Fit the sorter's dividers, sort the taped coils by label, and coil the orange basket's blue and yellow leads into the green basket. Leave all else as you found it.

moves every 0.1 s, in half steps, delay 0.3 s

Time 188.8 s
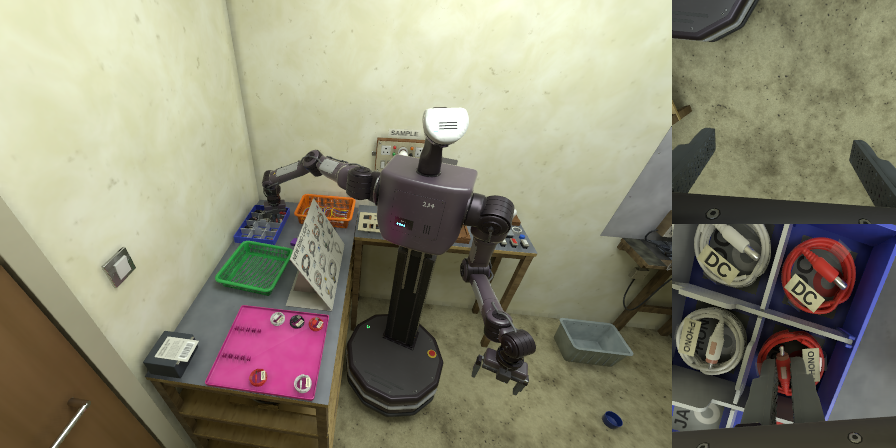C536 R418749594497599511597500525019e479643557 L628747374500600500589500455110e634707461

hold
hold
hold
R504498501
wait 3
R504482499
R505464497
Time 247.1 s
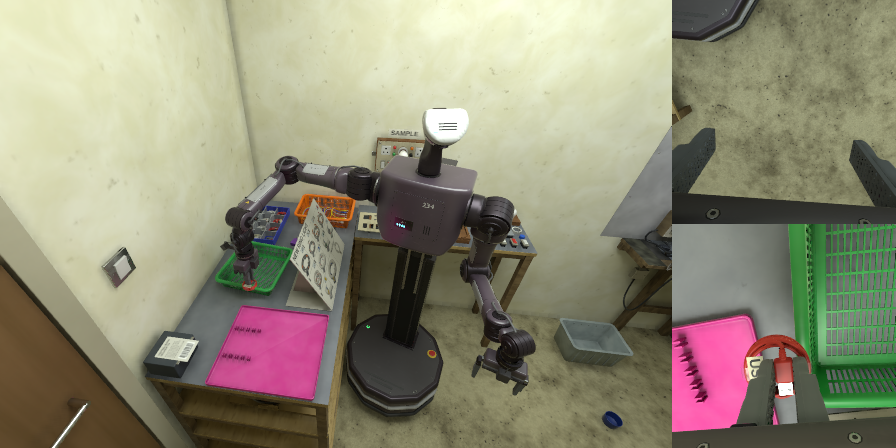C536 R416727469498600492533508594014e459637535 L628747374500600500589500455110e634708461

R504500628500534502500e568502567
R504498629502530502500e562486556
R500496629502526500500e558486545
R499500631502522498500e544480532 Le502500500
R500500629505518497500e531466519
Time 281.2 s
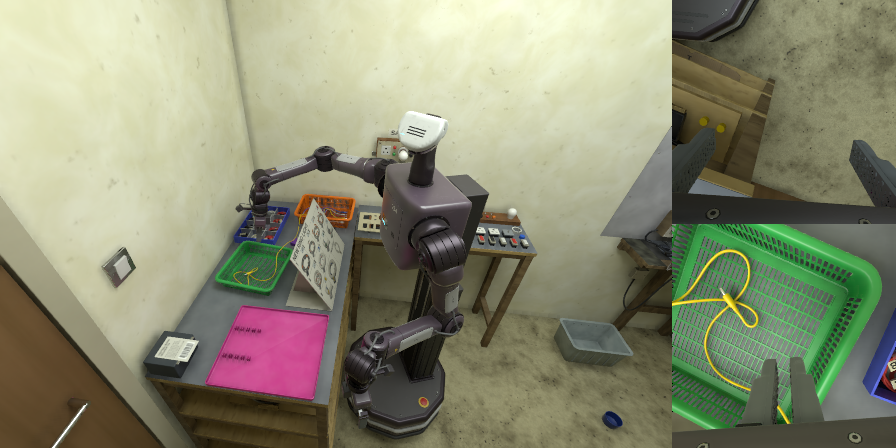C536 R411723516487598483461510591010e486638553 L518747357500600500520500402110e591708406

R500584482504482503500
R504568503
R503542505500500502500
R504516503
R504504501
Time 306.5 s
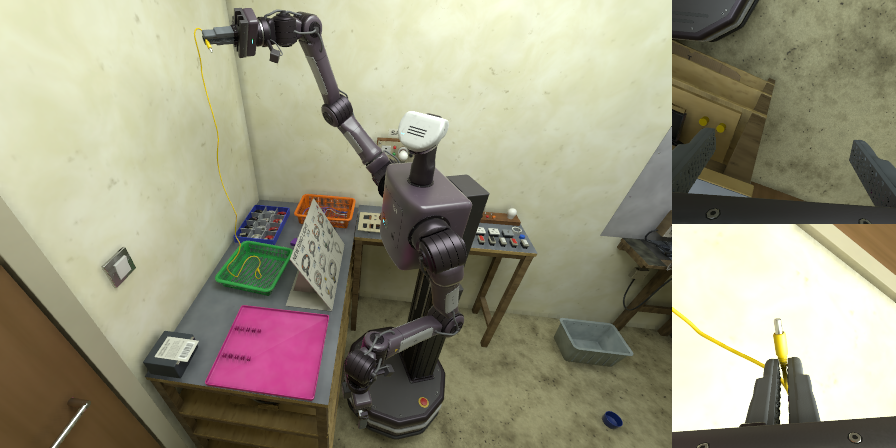C536 R417519472415504447531423444006e502581534 L518747357500600500520500402110e591708406

hold
hold
hold
hold
hold
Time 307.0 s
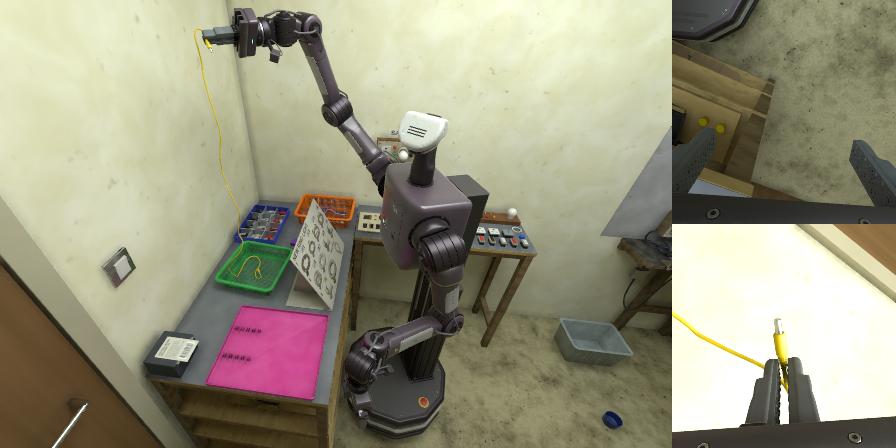C536 R417519472415504447532423444006e502581534 L518747357500600500520500402110e591708406

hold
hold
hold
hold
hold
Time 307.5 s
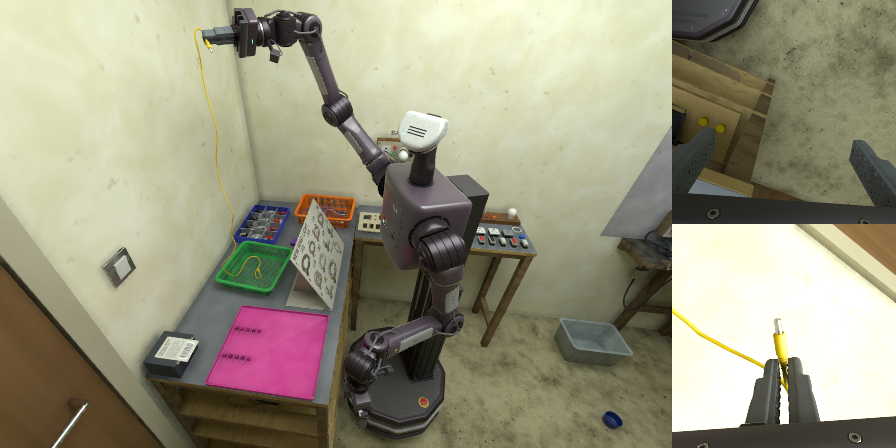C536 R417519472415504447532423444006e502581534 L518747357500600500520500402110e591708406

hold
hold
hold
hold
R512510509505500503500
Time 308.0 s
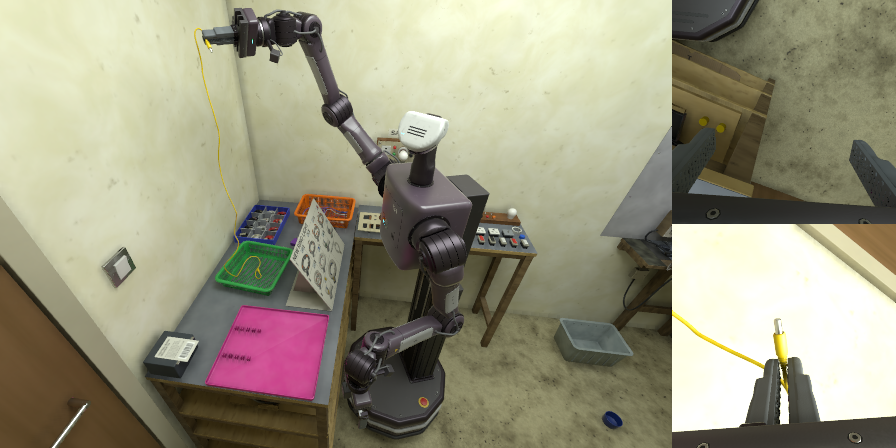C536 R417519472415504447532423444006e502581534 L518747357500600500520500402110e591708406

R522526521513502505500
R537546540523506505500
R550562555531508508500
R546572563528506512500e507552585
R534576564523502515500e511566592
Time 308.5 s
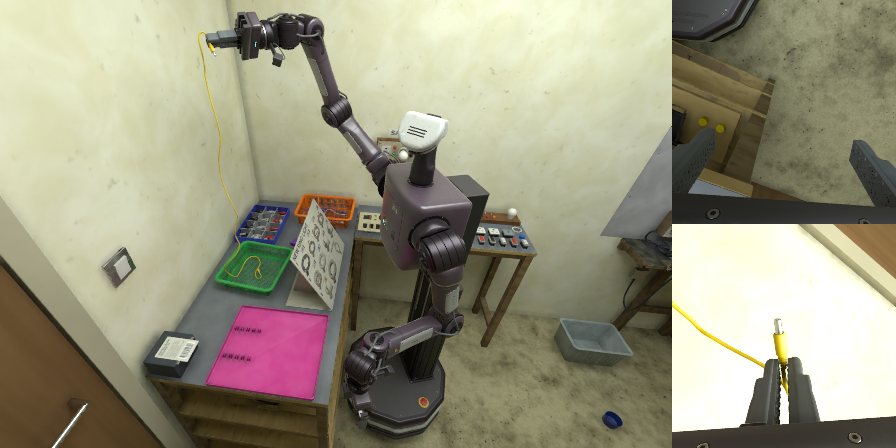C536 R420524475414506449532428438006e501584542 L518747356500600500520500402110e591708406

R531578568519496516500
R533580568519494514500
R532580572526498514500
R526580573532504513500
R507580573542508515500
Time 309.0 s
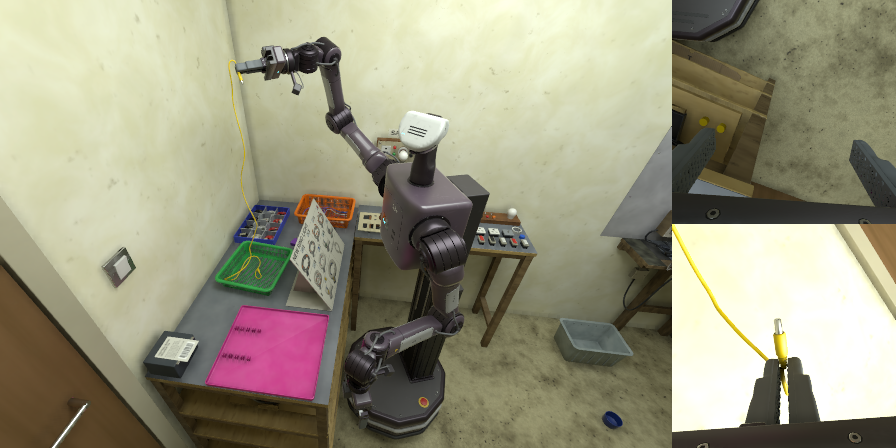C536 R431545493412505452539450423006e506604567 L518747357500600500520500402110e590708406

R483580572551512519500
R457580567558514518500
R441580559562514515500
R431578545563512513500
R426576532563510511500
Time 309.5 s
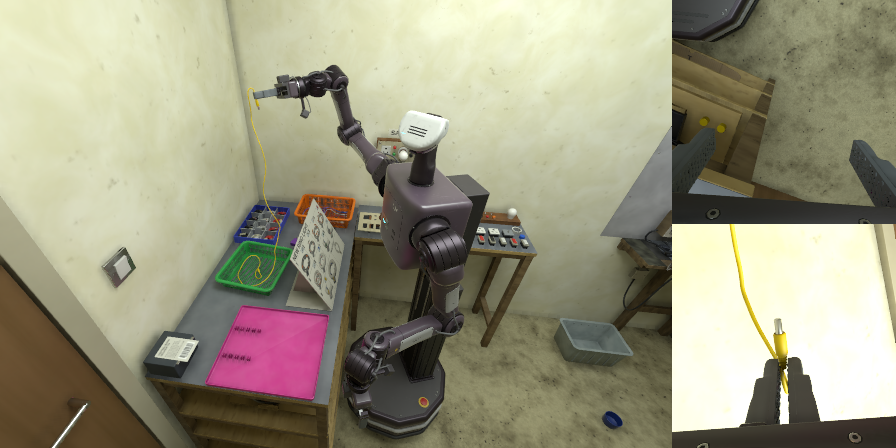C536 R431568514408509461538490408006e518620581 L518747357500600500520500402110e590708406

R421576516562508507500
R418574501561506502500e471494484
R417574489559502500500e464490478
R419572477558496498500e453488470
R424572464557492493500e445484460
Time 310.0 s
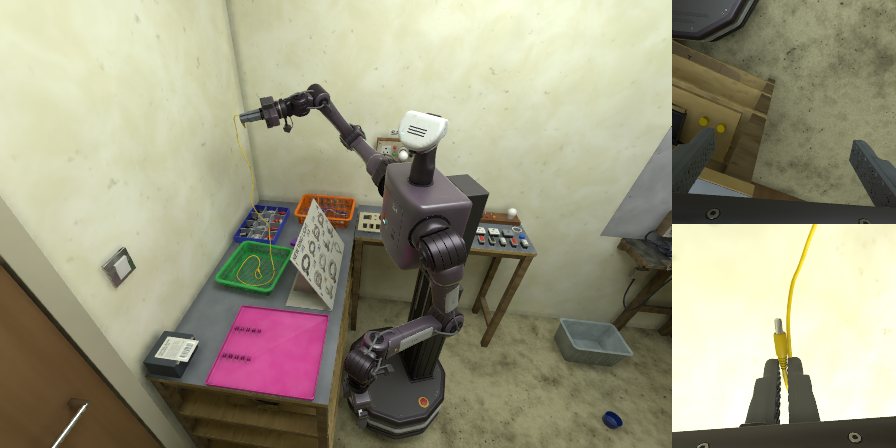C536 R410590524404519478528547417006e516623580 L518747357500600500520500402110e590708406

R430572453555488491500e442482453
R446572436553484491500
R463572423553478493500
R477570414552474495500
R489568408550470494500
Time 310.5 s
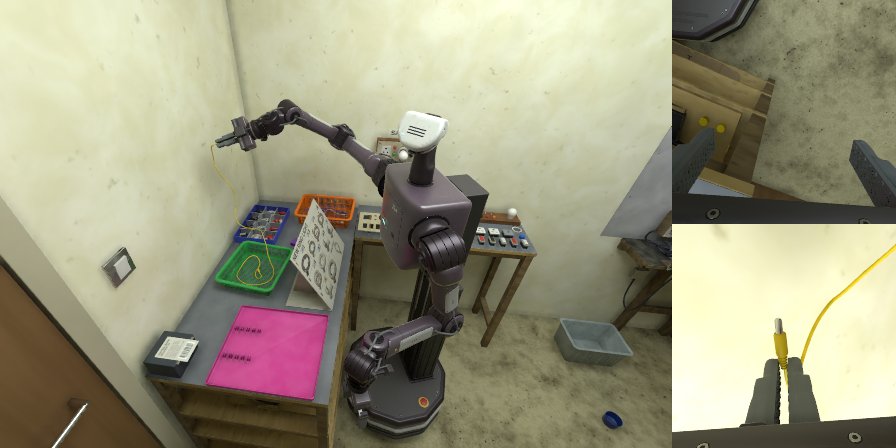C536 R386614514408536486539583460006e501619570 L518747357500600500520500402110e591708406

R493566405550468496500
R494566403549466500500e464488446
R494564403549464500500
R500562404547462500500
R517566408545460499500
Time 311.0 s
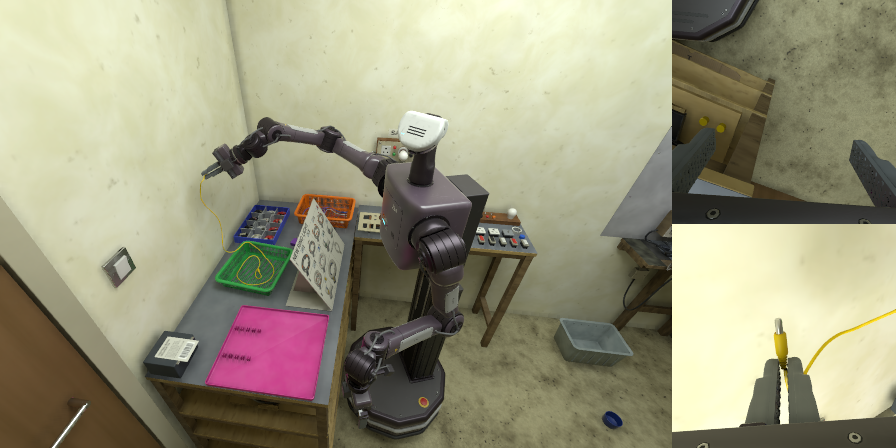C536 R381632491414547481546588511006e490617556 L518747357500600500520500402110e591708406

R538566416545458499500
R565562434546456497500
R587560453546454495500e501488494
R601558466546452497500e505484503
R603556475544452497500
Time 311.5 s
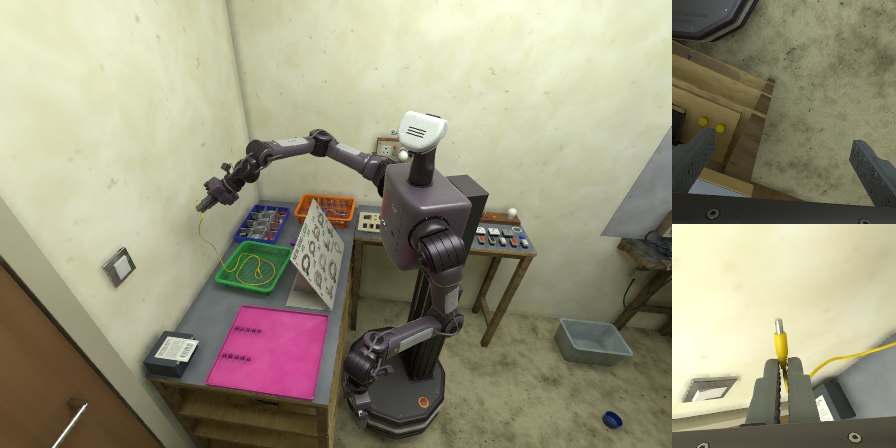C536 R386651466423559474531570564006e484615544 L518747356500600500520500402110e591708406

R606556483542452496500
R603556495540452496500
R588558527539454498500
R571560560541458498500
R545558587542460496500e524500540
